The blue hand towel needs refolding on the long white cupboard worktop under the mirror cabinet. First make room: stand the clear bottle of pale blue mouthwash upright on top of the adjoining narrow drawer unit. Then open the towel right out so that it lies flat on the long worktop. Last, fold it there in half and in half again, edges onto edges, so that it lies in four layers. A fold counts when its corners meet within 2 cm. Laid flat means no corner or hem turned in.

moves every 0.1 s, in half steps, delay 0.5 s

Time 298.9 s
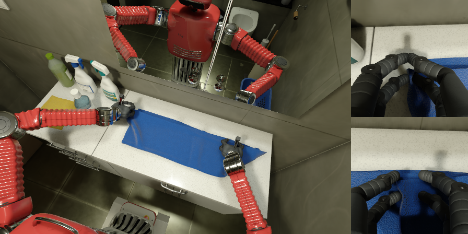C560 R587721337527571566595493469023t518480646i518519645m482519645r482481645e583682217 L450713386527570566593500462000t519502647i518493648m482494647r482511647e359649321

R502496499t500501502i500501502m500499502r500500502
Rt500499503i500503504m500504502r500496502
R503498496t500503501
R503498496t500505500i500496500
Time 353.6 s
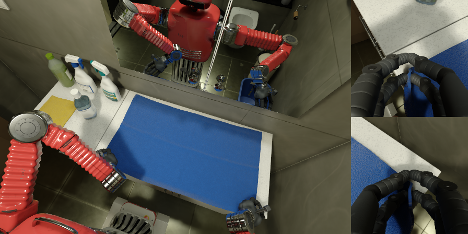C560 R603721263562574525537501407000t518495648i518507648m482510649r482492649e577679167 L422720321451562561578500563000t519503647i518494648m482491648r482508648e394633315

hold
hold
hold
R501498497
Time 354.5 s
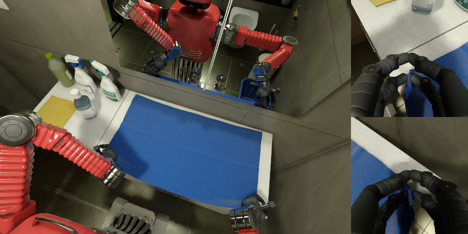C560 R604713266562574525537501407000t518497647i518506648m482508648r482492648e578678170 L423713323451562561578500563000t519503647i518494648m482491648r482508648e392625311

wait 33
R502486508499500498500 L502488508500502500500
R505474518501498497500 L505474518497504499500
R509456534501496497500 L509456534496508497500
R514442545502496495500 L512442545496510497500
R518430552503496494500 L515432555496510497500
R517430554503496494500 L517428559495512496500
R519428558503494494500 L517428559495512496500
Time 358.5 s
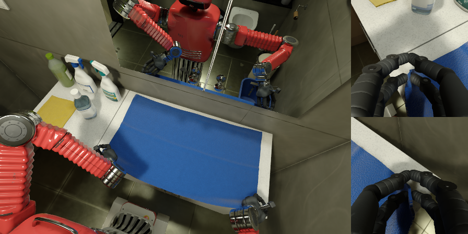C560 R605712266562574525537500407000t518497647i518506648m482508648r482492648e579678171 L424712324451562562578500562000t519503647i518494648m482491648r482508648e392625310

R519428562503494492500 L516428561496512497500e468486487
R522436563503496492500 L520436564499508498500e486490491
R522442568503498492500e505472567 L523440569503506501500e500496496
R522450572503500494500 L524452573505504502500e516502501
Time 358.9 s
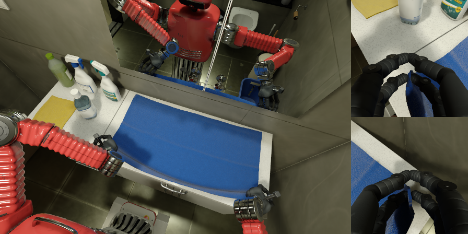C560 R607701275564572528540500408000t518497647i518506648m482508648r482492648e581676179 L426701333456565562582500557000t519503647i518494648m482491648r482508648e382622309

R523458576504500491500 L525460575506502503500
R524480573 L524478573506500503500
R523498569503498494500 L524498569506500503500
R521522566503500494500 L522524565506502503500
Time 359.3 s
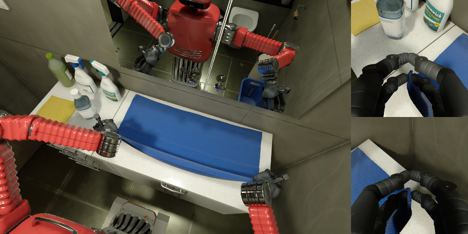C560 R612687288566568531543500410000t518497647i518506648m482508648r482492648e584672193 L430687346462567563586500551000t519503647i518494648m482491648r482508648e376619306

R518540561503500494500 L521540561505502502500
R519552558 L520550560505502502500
R519554558503498496500 L520554560505500502500
R517552559504498495500 L521554557505500502500
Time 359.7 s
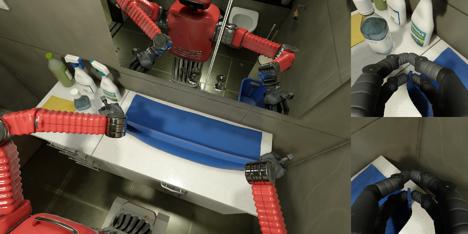C560 R617679304569565533543500410000t518497647i518506648m482508648r482492648e583667208 L436679362462565566587501550000t519503647i518494648m482491648r482508648e381621308

R519552558503500494500 L520554555
R517548554 L518550552504502500500
R515546551501500497500 L517546550
R512538541 L513538543e524550519
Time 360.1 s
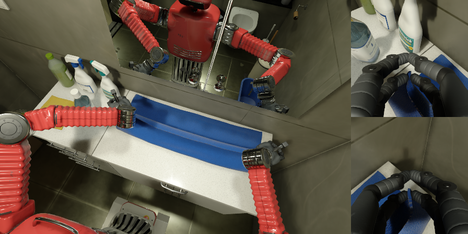C560 R621687318571562533543500410000t518497647i518506648m482508648r482492648e582669218 L440687376461562568587501550000t519503647i518494648m482491648r482508648e388628313

R512536536 L513536538e521552518
R511534535 L511534535
R511532535 L511534535
R510532533 L510532533
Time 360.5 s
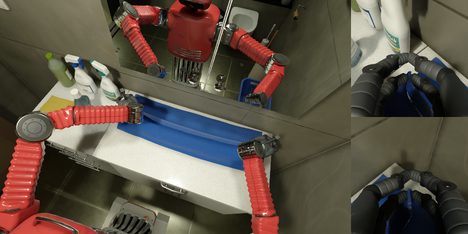C560 R625699331572560534543500410000t518497647i518506648m482508648r482492648e580672229 L445699389460560569587500550000t519503647i518494648m482491648r482508648e396638317

R510530533 L510532533
R510532533 L510532533
R509530531 L511530530
R508522523 L508522523
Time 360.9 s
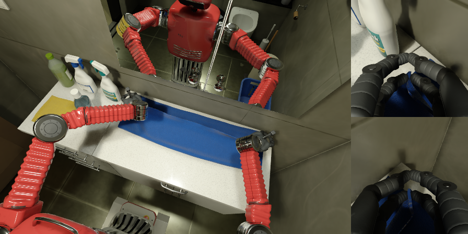C560 R628708340573559534543500410000t518497647i518506648m482508648r482492648e577675237 L448708398460559570587500550000t519503647i518494648m482491648r482508648e401648321

R506514515 L504514516
R502506508 L502506508
hold
R500496500 L500498500501500502500
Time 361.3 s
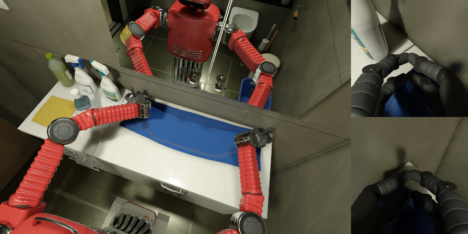C560 R631715347573559534543500410000t518497647i518506648m482508648r482492648e572678246 L450715405460559570587500550000t519503647i518494648m482491648r482508648e407656322

hold
hold
L499496498
hold
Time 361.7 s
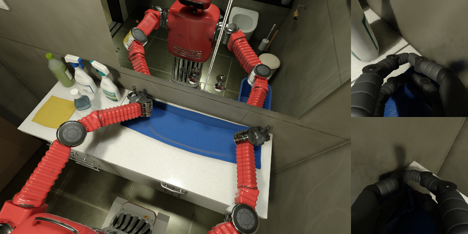C560 R632719351573559535543500410000t518497647i518506648m482508648r482492648e569680251 L451719409460559570587500550000t519503647i518494648m482491648r482508648e411662322

hold
L499496498
hold
hold
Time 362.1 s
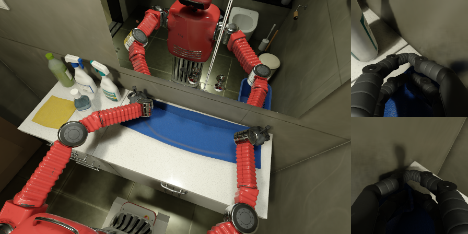C560 R632719351573559535543500410000t518497647i518506648m482508648r482492648e569680251 L452719409460559570587500550000t519503647i518494648m482491648r482508648e411662321

L499496498
hold
hold
hold
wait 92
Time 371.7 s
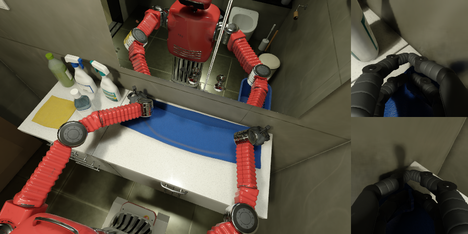C560 R632719351573559535543500410000t518497647i518506648m482509648r482492648e569680251 L452719409460559570587500550000t519503647i518494648m482491648r482508648e411662321

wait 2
R499496498 L499494498
R501488497 L498488496
R502478495 L496478497
R503466492 L492468497
R504462491 L491462496
R505470493 L492468497
R504484495 L493482499
R504506500 L496506502
R502522504 L499524503
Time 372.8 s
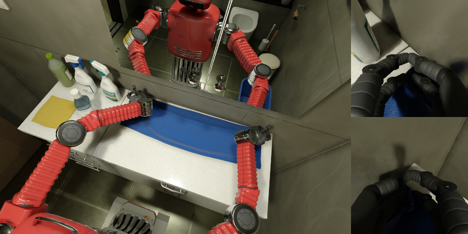C560 R632718351573559535543500410000t518497647i518506648m482509648r482492648e569680251 L451717409460559570587500550000t519503647i518494648m482491648r482508648e411661321

R502530504 L500530504
R501528502e496506505 L500526504
R500516500 L500516500e500522504
R500504500 L499506498e494518505
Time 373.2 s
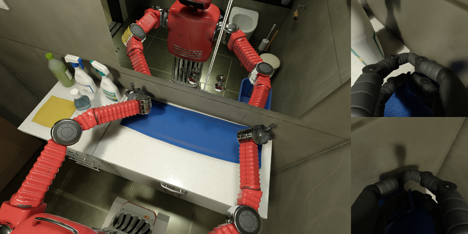C560 R633712350573559535543500410000t518497647i518506648m482509648r482492648e570677250 L450712409460559570587500550000t519503647i518494648m482491648r482508648e409657321

Le495508503
hold
hold
hold
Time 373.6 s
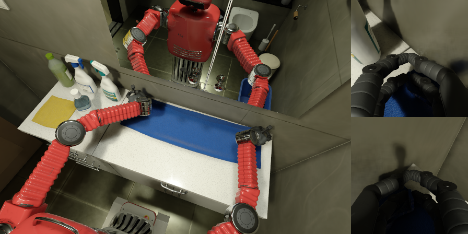C560 R634718351573559535543500410000t518497647i518506648m482509648r482492648e569679251 L450718410460559570587500550000t519503647i518494648m482491648r482508648e410661322

L500498500
hold
hold
hold
